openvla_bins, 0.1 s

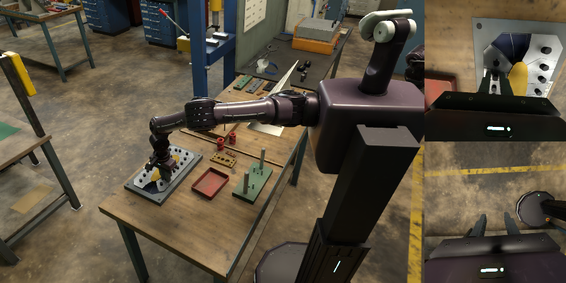R 907 -127 1317, 19 81 55, -46 57 -68, 40. L -205 162 1260, 2 78 63, -85 -32 42, 19. Base. Camera 1826, -2 -77 -63

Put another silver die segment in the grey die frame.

128 128 128 128 128 128 92 128 122 124 128 128 128 63 128 128 128
